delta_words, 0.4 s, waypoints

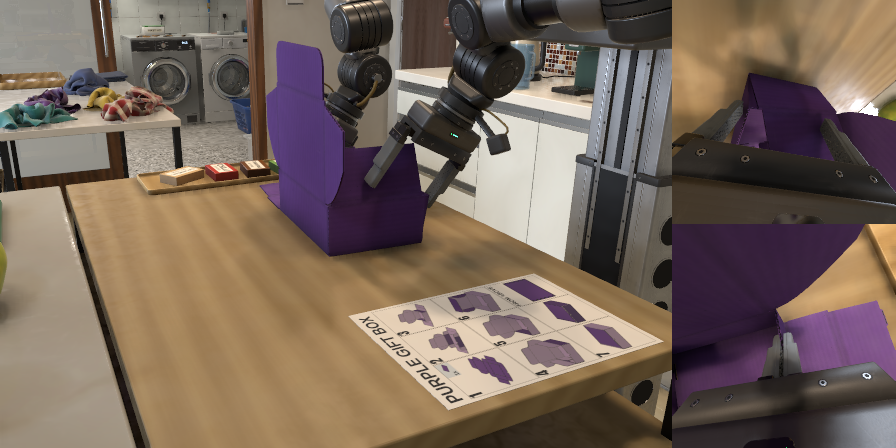R -58 298 1074, -51 84 -17, -33 0 95, 2. L 97 264 901, -52 85 5, -73 -42 -53, 109. Base. Camera 351, 0 33 94, 100 0 0

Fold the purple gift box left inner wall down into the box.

R right 1 down 6 near 1 ccw 1 tipright 1 close 2 L left 9 down 11 away 24 tipnear 11 cw 16 tipright 12 close 22 B500500500
